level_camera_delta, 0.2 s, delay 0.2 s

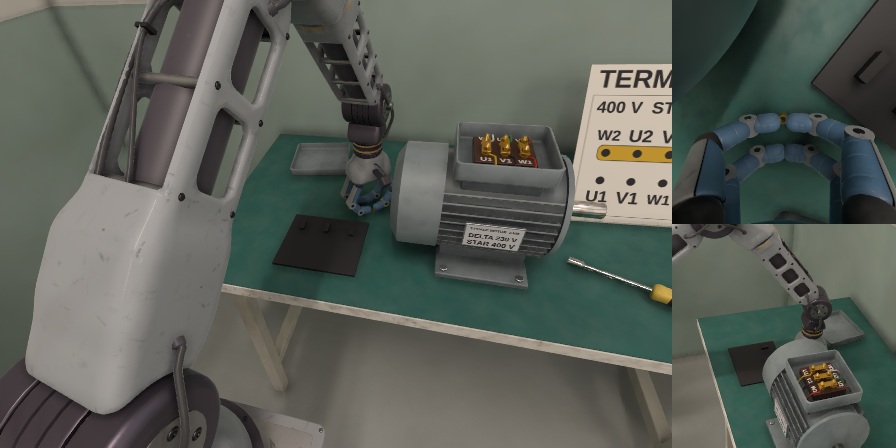R 37 535 629, 0 100 0, -92 0 -39, 5, tips 19 -11 130, 18 10 130, -18 6 130, -18 -6 130. Base. Camera 535, -5 68 73, 100 7 0

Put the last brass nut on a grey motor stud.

R498486501500500500495t500502499i500495497m500497498r500503498 B500500500
